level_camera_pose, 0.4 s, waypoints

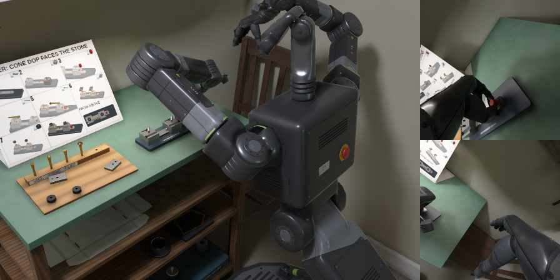R 144 557 1433, 0 100 0, -72 0 69, 96, tips 15 -12 123, 21 106 124, 4 106 125, -13 107 122, -28 104 102. L -92 765 1287, -18 97 -18, 71 0 -71, 4, tips 17 -33 124, 17 -58 125, 7 -45 63, -10 -43 56, -22 -42 51. Camera 810, 1 55 83, 100 -2 0
R536639608500600500428500569096t500500500i500500500m500500500r500500500l500500500 L477691572482597482571500429004t500500500i500500500m500500500r500500500l500500500

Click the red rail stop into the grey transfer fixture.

L478691571481596482570500429000t502484495i502516494
